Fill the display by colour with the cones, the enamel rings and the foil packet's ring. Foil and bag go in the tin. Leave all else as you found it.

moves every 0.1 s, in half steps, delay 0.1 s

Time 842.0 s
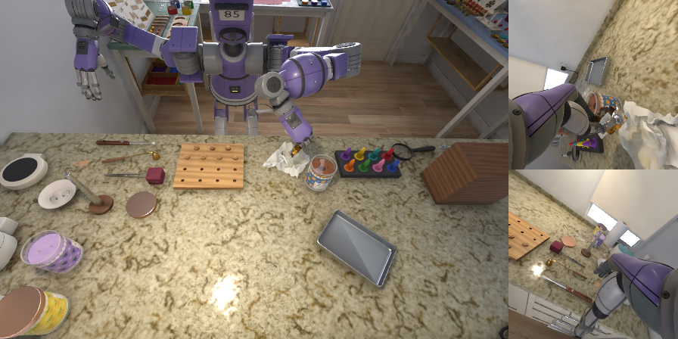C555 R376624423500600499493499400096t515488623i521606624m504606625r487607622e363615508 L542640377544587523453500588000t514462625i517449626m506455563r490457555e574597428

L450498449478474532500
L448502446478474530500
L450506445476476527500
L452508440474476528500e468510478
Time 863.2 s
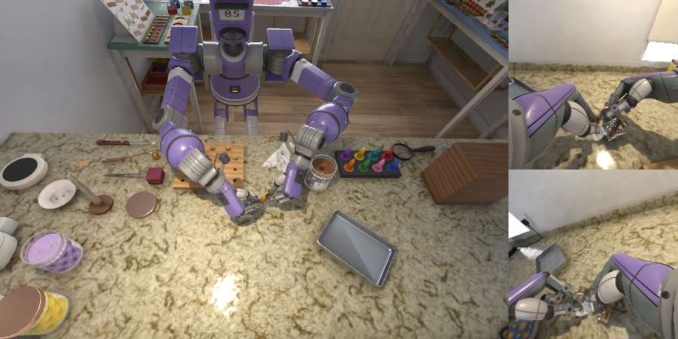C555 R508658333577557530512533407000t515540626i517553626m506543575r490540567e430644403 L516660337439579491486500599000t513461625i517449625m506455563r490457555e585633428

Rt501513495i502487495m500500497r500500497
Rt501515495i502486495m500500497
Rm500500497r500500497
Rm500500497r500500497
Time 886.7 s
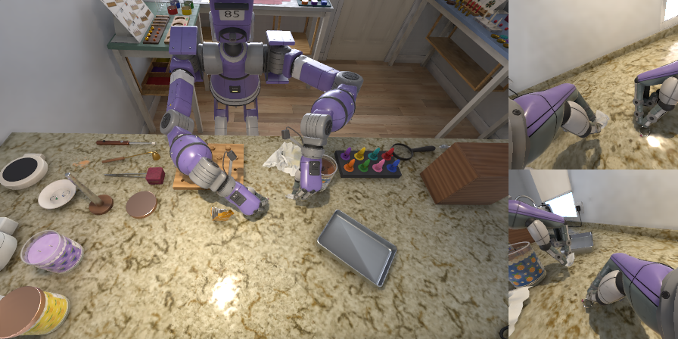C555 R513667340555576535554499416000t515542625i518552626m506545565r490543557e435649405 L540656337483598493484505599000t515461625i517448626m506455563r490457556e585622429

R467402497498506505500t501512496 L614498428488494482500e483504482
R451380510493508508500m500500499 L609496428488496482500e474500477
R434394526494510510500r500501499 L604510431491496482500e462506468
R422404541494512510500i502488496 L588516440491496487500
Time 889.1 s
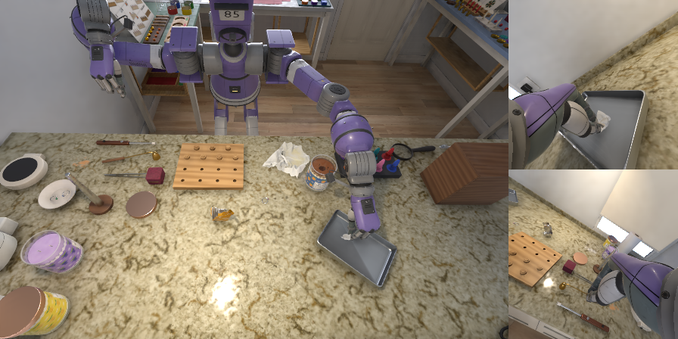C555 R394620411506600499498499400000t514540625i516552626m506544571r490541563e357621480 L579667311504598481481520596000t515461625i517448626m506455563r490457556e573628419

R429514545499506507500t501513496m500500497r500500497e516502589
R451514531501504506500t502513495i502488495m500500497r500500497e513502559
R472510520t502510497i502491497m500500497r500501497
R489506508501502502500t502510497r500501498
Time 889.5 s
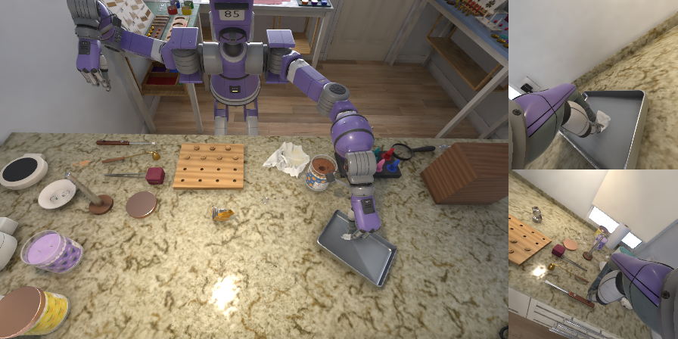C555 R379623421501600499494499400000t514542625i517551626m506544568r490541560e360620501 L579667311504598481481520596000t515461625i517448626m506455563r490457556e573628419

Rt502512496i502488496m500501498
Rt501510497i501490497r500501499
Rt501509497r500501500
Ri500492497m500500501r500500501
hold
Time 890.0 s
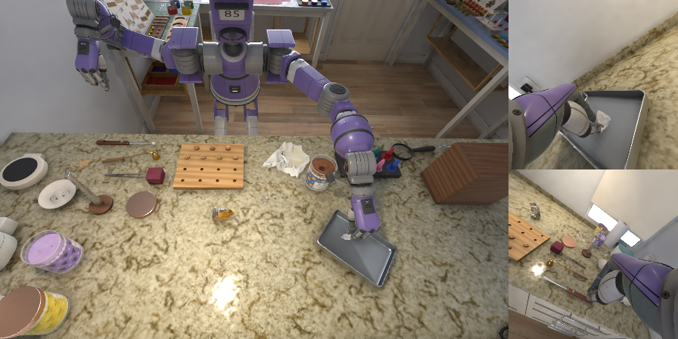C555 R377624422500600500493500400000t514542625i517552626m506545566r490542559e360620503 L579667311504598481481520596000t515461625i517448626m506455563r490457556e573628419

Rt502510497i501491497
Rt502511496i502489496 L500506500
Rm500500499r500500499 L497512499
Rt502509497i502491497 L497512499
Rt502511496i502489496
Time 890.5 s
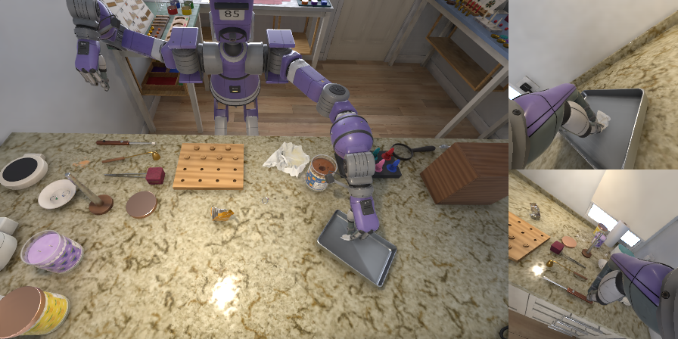C555 R377624422500600500493500400000t514542625i517552626m506544566r490542559e360620503 L579669311504598481481520596000t515461625i517448626m506455563r490457556e573628419

hold
Rm500500499r500501499
Rt502511496i501488496
hold
Ri502489496
Rt502507498i501494498m500500501r500499501 Li502516494
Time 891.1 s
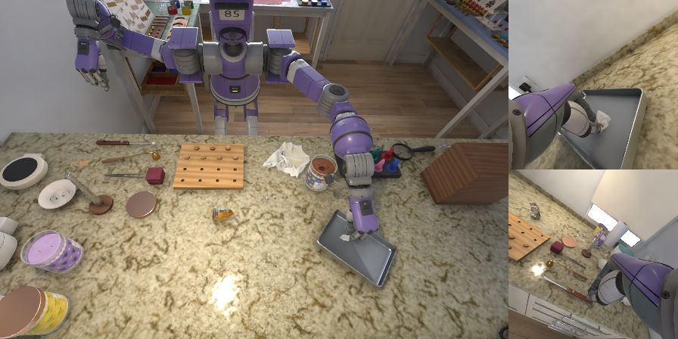C555 R377624422500600500493500400000t514541625i517551625m506544564r490543557e360620503 L579669311504598481481520596000t515461625i517448626m506455563r490457556e573629419

Rt501502500i500501500m500499504r500498504 Lt501489496i501509497m500501502r500501502
Ri499500500m500499506r500498505 L500498500t500503499i499494500m500501506r500502506
Rm500499507r500499506 L500496500t500513499i498482500m500503509r500501507
Rm500500505 L498496501t500515499i498479501m500501508r500501505
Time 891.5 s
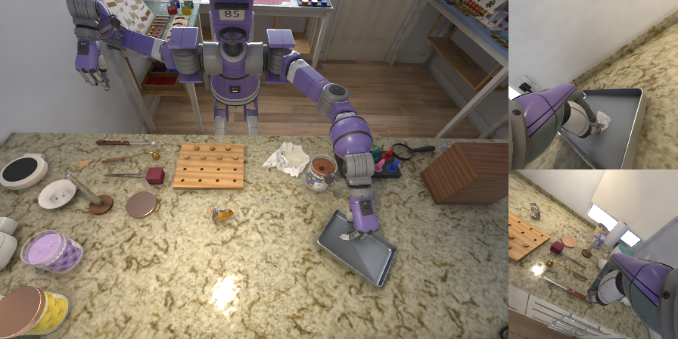C555 R377624422500600500493500400000t514539626i517550625m506543568r490541561e360620503 L579669311504598481481520596000t515463625i517449625m506456565r490458558e573629419

Rt502510497i501493498m500500502 Li498482500m500500506r500501505
Rt502511496i502491497m500500499r500500499 L500498500i499492499m500500502
Rm500500497r500500497 L500484500t500502500i500499499m500499502
Rt502511497m500500497 L498464501
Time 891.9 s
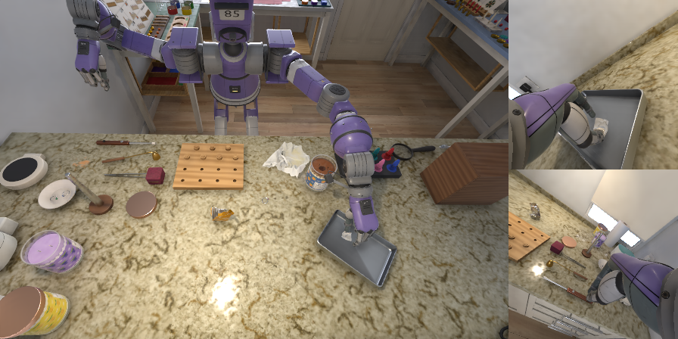C555 R377624422500600500493500400000t514541625i517551626m506543572r490541564e360620503 L579668311504598481481520596019t515477624i515428626m506457574r490460565e573628419

Rt502511496i501490496m500500497r500500497 L497438504
Rm500500497r500500497 L492422506503500501500
Rt502510497i501491497r500501498 L473426512505500502500
Rt502513495i502488495m500500497r500501498 L452446521505500502500e508466507
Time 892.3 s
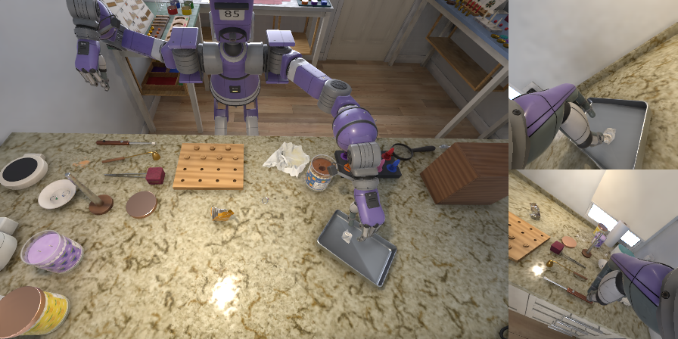C555 R377624422500600500493500400000t514542625i517551626m506543568r490541560e360620503 L578657312504598481481519596020t515478624i515429626m506456575r490460566e573623419

Rt502514495r500501498 L442476527505500502500e517480516
Rt502511496i501490496m500501498r500501498 L441498529505500502500e518490513
Rt503513495i502487495m500501498 L455510522
Rr500501499 L474516514503500501500
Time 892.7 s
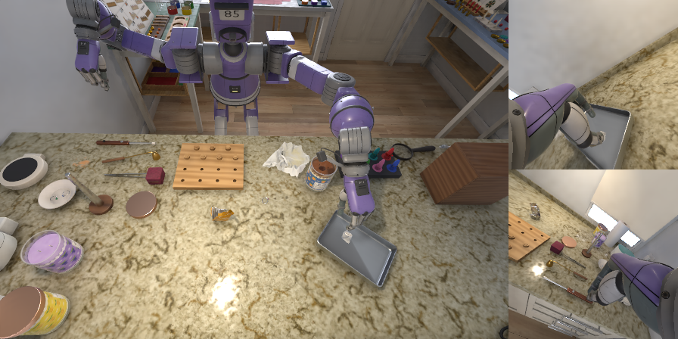C555 R377624422500600500493500400000t513542624i517551625m506544565r490542558e360620503 L567650317503599485481516597020t515478624i515429626m506456575r490460566e576618421

Rm500501498r500501499 L488512507503500501500
Rt503513496i502487495
Rr500500499
hold
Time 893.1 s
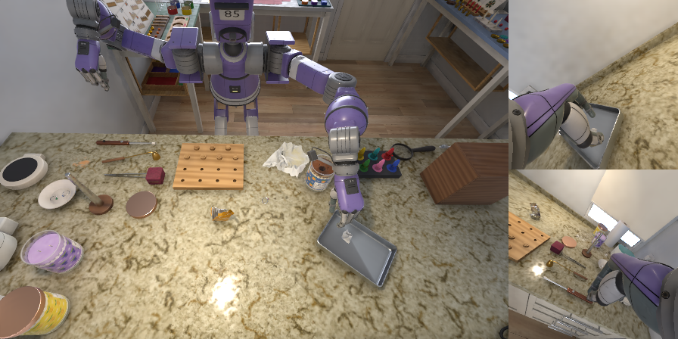C555 R377624422500600500493500400000t513542624i517551626m506545563r490543556e360620503 L563652319503599486481514597020t515478624i515429626m506456575r490460566e577619422

Rt503512496i502488496
Ri502489496 Lt500501500i500498500
Rt503511496i502489496m500500501r500500501 Lt500509502i499489502
Rt503510497i502491497 Lt500521501i500480501
Ri501490497m500499502r500499502 Lt500527500i500471498
Lt500526497i500477497
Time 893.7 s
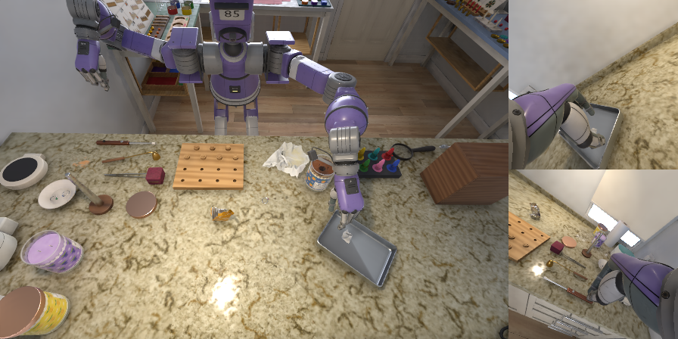C555 R377624422500600500493500400000t513542625i517551626m506545563r490543556e360620503 L563652319503599486481514597034t515486626i515419627m506456575r490460566e577619422

Rt502509497i501492497 Li500485497
Rt502502499i500501500m500500504r500499503
Ri500501500m500499506r500499505
Rm500499507r500499506
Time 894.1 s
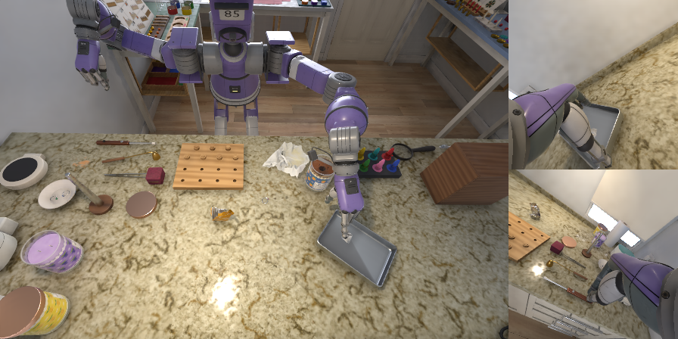C555 R377624422500600500493500400000t513540625i517550625m506544565r490542558e360620503 L563652319503599486481514597070t515511623i515395624m506456575r490460566e577619422

Rm500500505r500499505
Rm500500503
Rm500500502
Rr500500501
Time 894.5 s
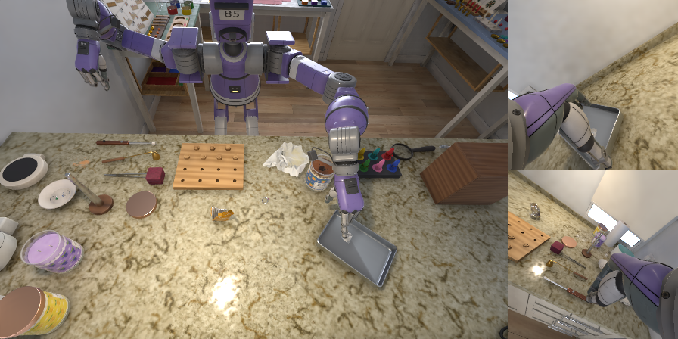C555 R377624422500600500493500400000t514539625i517550625m506543573r490540565e360620503 L563652319503599486481514597071t515512623i515396624m506456575r490460566e577619422

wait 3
L485492506500498500500t500491501i500503501
L467482515502496499500t500486501i500509501
L440480528504492500500t500485499i500512501
L414484539505488502500t500487493i500512498
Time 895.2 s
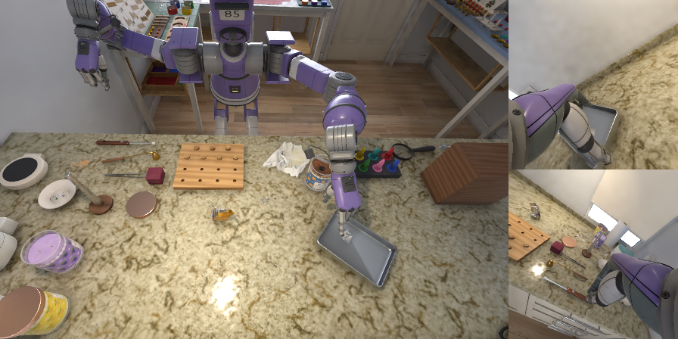C555 R377624422500600500493500400000t514539625i517550625m506543574r490540566e360620503 L560650321503599486480514597062t515504624i515399625m506456575r490460566e577618422

L396492547508482502500t501486485i500511491e480478492
L389498550508480502500t501489485i501512484e465472480
L388506553511478503500t501491489i501511485
L391516556511478503500t500494495i501510491
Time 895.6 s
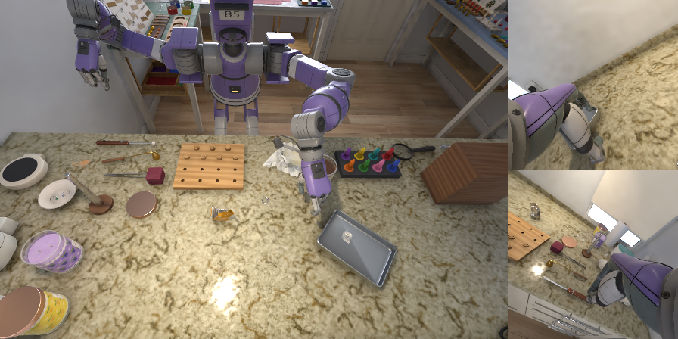C555 R377624422500600500493500400000t514539625i517550625m506543574r490540566e360620503 L539648330503600491468509594034t516486611i515417617m506456575r490460566e573614420

R500500500 L403536552509480504500t500495498i499499501
L417556544508482502500t501492499i500501501m500500498r500500499
L444564530506486503500t501496500i501504499m500500499r500500501
L468558517505490502500t500503501i501504496r499500500e482520487
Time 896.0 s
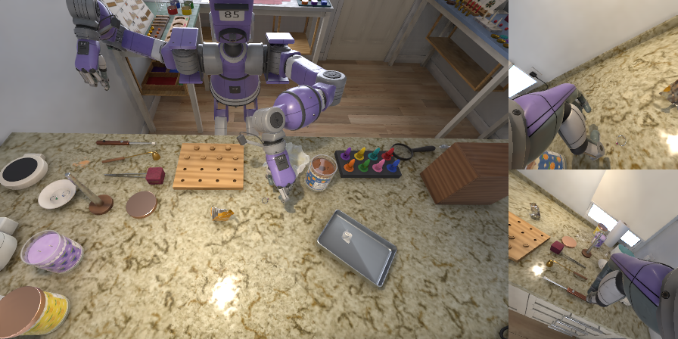C555 R377624423500600500493500400000t514539625i517550625m506543574r490540566e360620503 L519655341501600497454503589025t516479606i515422611m506456574r490460566e564614415

L484548508t499502500i501505496m500500497r500500498e490514494
L496530502501498502500t500500499i500502500m500500501r500501500
L500516500t500499499i500503500m500500501r501500500
Lt501499500i500500501r500500502
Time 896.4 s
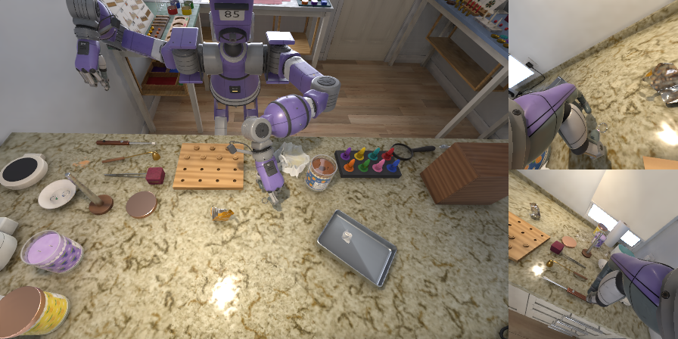C555 R377624422500600500493500400000t514539625i517550625m506543574r490540566e360620503 L515665344500600500450501587021t516479606i517429606m506456572r490460564e561618413

hold
hold
L500500500t500499500
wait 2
L501518497
L500534496
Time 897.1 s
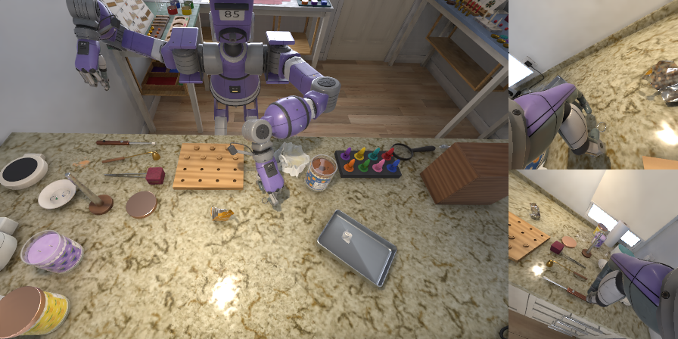C555 R377624422500600500493500400000t514539625i517550625m506543574r490540566e360620503 L515666343500600500450500587020t517477606i517429607m506456574r490460566e562618413

L501540497
L502534499
L502526499
L502518499
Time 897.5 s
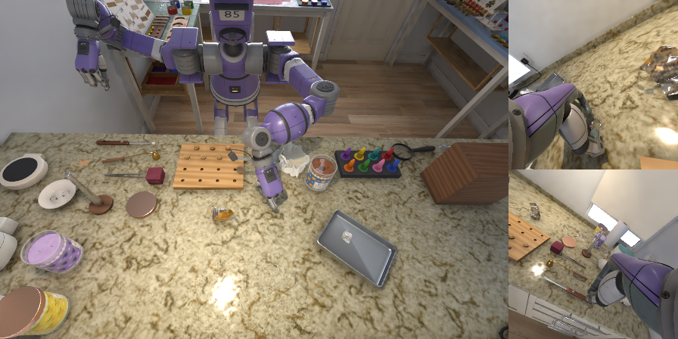C555 R377624422500600500493500400000t514539625i517550625m506543574r490540566e360620503 L515673343500600500450500587020t517477606i517429607m506456574r490460566e562622413

L500510500
L500506500
L500504500
hold
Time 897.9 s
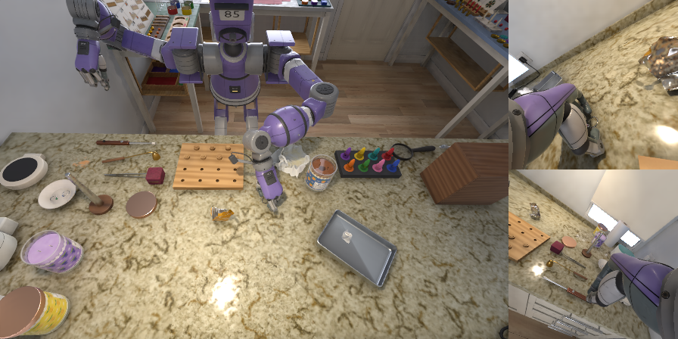C555 R377624423500600500493500400000t514539625i517550625m506543574r490540566e360620503 L515676343500600499450500587020t517477606i517429607m506456574r490460566e562624413

Li500500501
hold
Lt500499500i500501501
Lt500495500i500505501
L500504500502500499500
Li500505500
L498502501i500505500
hold
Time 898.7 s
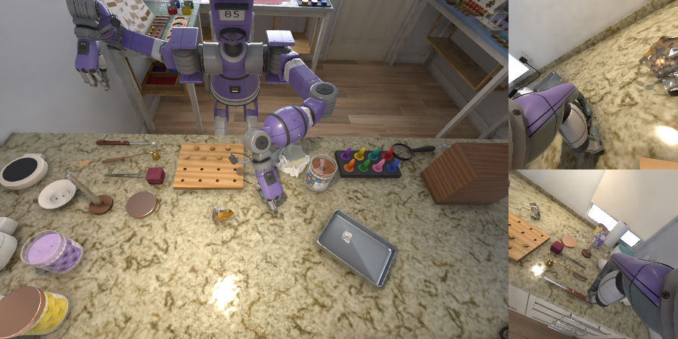C555 R377624423500600500493500400000t514539625i517550625m506543574r490540566e360620503 L515676342500600500450500587013t517473606i517433607m506456574r490460566e562624413

Lt500499500i500504501
Lt501497500i501504500
Li501504500
Li500502500
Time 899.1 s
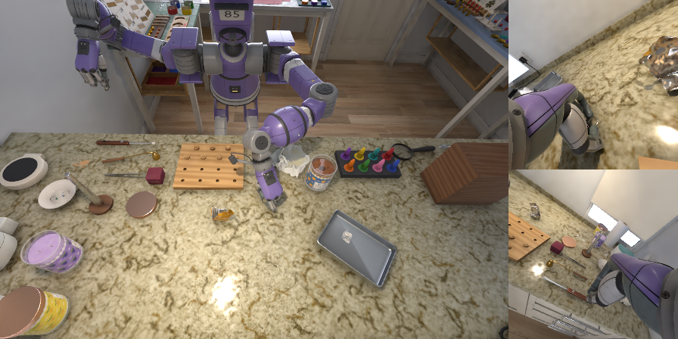C555 R377624423500600500493500400000t514539625i517550625m506543574r490540566e360620503 L515676343500600500450500587009t517471606i518438608m507456574r490460566e561624413

Lt500499499i500502499r500500499
Lt500497498i500504498m500500497r500500497
hold
Lt500496498i501505498m500500497r500500497
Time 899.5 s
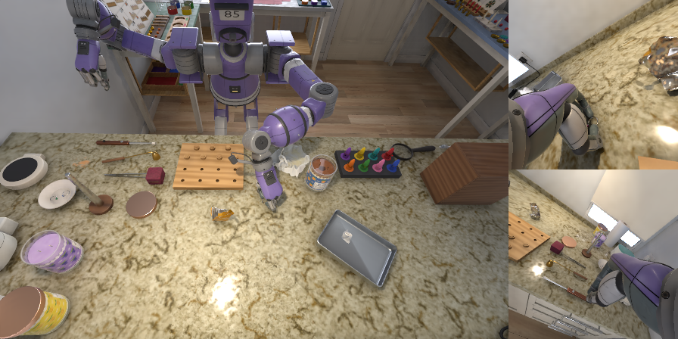C555 R377624423500600500493500400000t514539625i517550625m506543574r490540566e360620503 L515676343500600500450500587008t517470606i518438608m507456573r490460565e561624413

Lm500500497r500500497
L500500500
L500494500m500500497r500500497
L499486498
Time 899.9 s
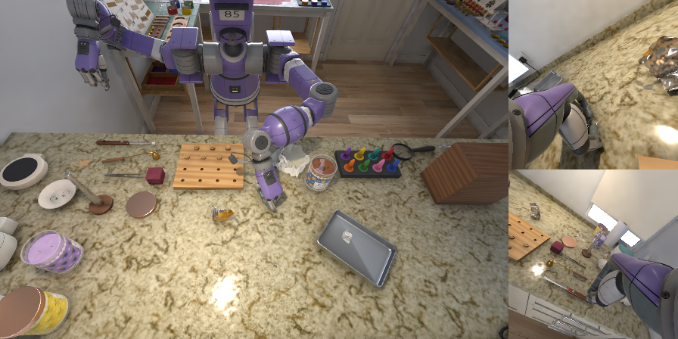C555 R377624423500600500493500400000t514539625i517550625m506543574r490540566e360620503 L515676343500600500450500587008t517470607i518438608m507456569r490460561e561624413

L499480498i501506498m500500497r500499498
L500472500
L501464502t500496498m500500497r500499498
L510450497
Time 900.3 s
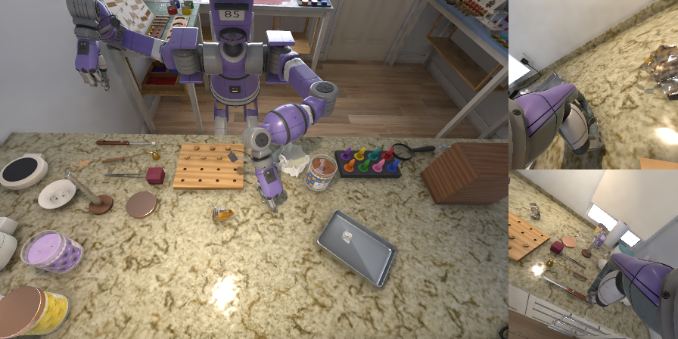C555 R377624422500600500493500400000t514539625i517550625m506543574r490540566e360620503 L515672343500600500450500587008t518470607i518438608m507456566r490459559e561622413

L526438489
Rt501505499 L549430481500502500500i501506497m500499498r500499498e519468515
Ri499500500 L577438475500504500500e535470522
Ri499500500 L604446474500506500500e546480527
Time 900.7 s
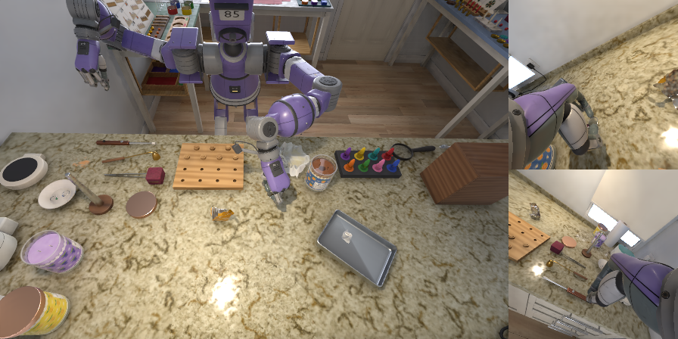C555 R377624422500600500493500400000t514539625i517550625m506543574r490540566e360620503 L520660341500600500451500587008t517470607i518438608m507456564r490458557e563617414

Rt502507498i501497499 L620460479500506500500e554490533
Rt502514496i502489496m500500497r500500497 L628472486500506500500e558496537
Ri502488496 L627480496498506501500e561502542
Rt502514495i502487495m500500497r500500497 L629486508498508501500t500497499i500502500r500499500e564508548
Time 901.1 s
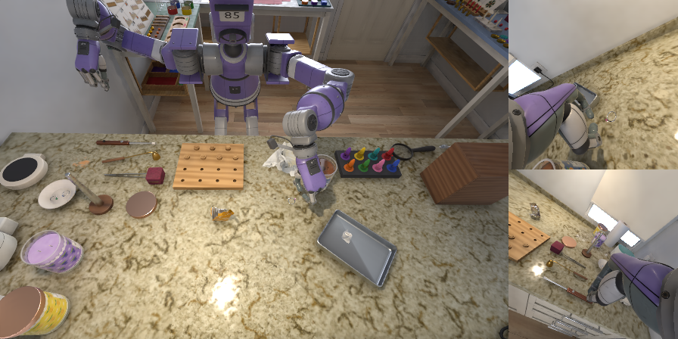C555 R377624422500600500493500400000t514541625i517551626m506543573r490540565e360620503 L544651336500600500454500589003t518467605i519443606m507455563r490458556e574614421

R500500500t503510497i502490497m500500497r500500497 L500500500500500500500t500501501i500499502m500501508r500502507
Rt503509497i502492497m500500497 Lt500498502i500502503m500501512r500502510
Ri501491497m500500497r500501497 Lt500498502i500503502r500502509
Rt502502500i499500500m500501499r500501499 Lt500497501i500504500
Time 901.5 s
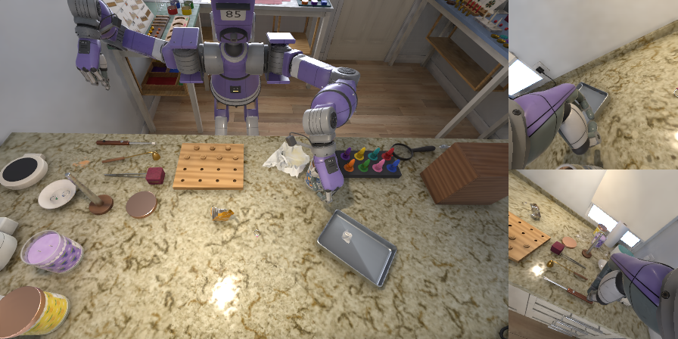C555 R377623423500600500493499400000t513542625i518551625m506543569r490540561e360620503 L551649336500600500456500590001t518465605i519444607m507456569r490459562e578615423

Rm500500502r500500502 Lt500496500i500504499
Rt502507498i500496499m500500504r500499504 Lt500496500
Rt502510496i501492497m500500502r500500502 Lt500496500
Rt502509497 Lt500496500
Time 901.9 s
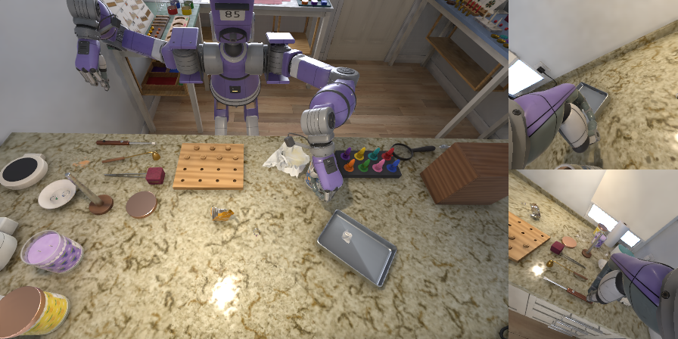C555 R377623422500600500493500400000t514541625i516552626m506543570r490541562e360620503 L551649336500600500455500590000t518461607i519448608m507456574r490460566e578615423

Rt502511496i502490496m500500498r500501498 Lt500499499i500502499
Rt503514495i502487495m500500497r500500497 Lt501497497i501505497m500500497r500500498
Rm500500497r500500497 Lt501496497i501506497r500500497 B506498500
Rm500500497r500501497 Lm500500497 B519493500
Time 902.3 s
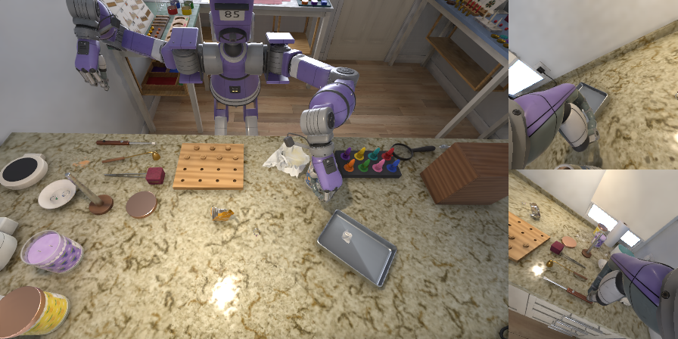C555 R377623422500600500493500400000t513542625i517551625m506544569r490541561e360620503 L551649336500600500455500590000t517460607i519448608m507456574r490460566e577615423

Rm500500497r500501497 Lm500500497r500500497 B533487500
Rm500500497 Lm500500497r500500497 B541484500
Rm500500497r500501498 Lm500500497 B540484500
Rm500501498 Lm500500497r500500497 B530488500
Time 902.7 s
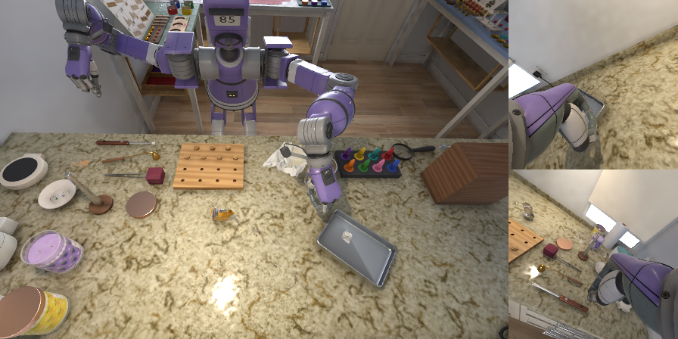C555 R373624411500600500493500400000t513542624i517551625m506544565r490542557e356620491 L547649324500600500455500590000t518460606i519449607m507456570r490459562e574615412

Rr500501499 Lm500500497 B514495500
Rm500501499 Lm500500497r500499497
Lm500500497
Lm500500497r500499498
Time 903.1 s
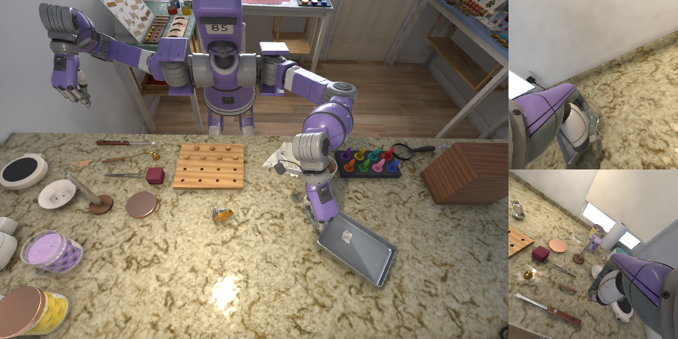C555 R371624402500600500493500400000t513542624i517551625m506545563r490543556e354620482 L544649315500600500455500590000t518460606i519449607m507456566r490459559e571615403

Lm500499498r500499498
hold
Lr500499499
Lm500500499
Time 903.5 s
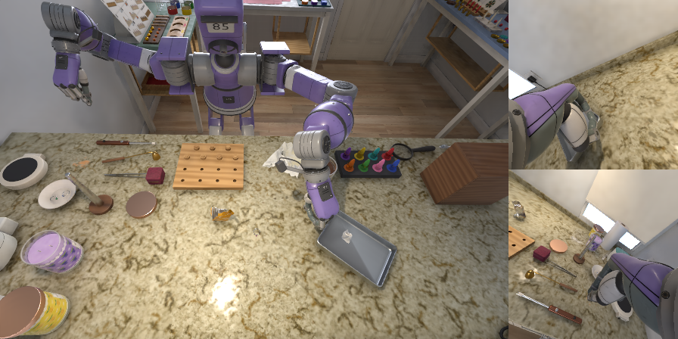C555 R371624403500600500493500400000t513542624i517551625m506545563r490543556e354620483 L544649316500600500455500590000t518460606i519449607m507455563r490458556e571615404

hold
hold
L490490498500494500500t500497498i500502498m499500501r500500501
L477482499500488500500t500505501i499493500m499500504r500501504
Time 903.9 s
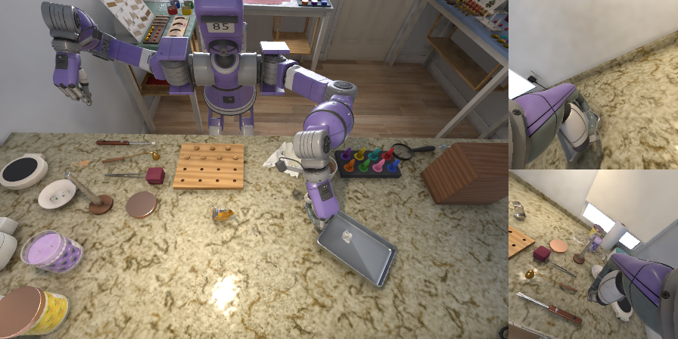C555 R371623403500600500493500400000t513542624i517551625m506545563r490543556e354620483 L544649316500600500455500590000t518460606i519449607m507455562r490457556e571615404

L453480500500480500500t499512501i498483501m499501509r500501505
L436486500500470500500t499516500i498485500m500501506r500503507
L426490497500462500500i498486500m500500504r500502507
L423496496499458498500t500507500m500500502r500501505
